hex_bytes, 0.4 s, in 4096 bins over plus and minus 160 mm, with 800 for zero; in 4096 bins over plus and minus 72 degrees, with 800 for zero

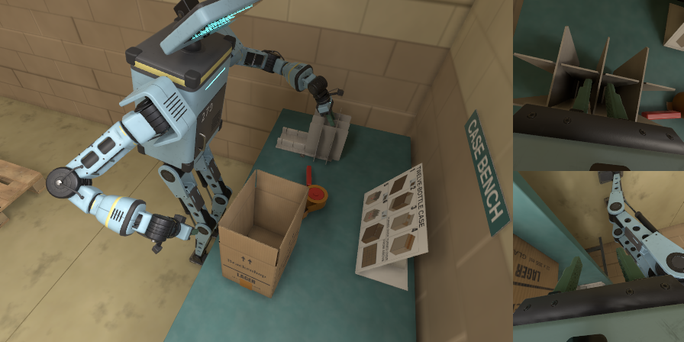R -225 963 622, 24 82 53, -91 0 41, 60. L 415 876 1207, 51 85 -16, -32 1 -95, 25. Base. Camera 1070, 3 72 70, 100 -4 0

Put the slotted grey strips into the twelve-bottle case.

8008008008008008007498FA80A67F7EB7FA839696800800800
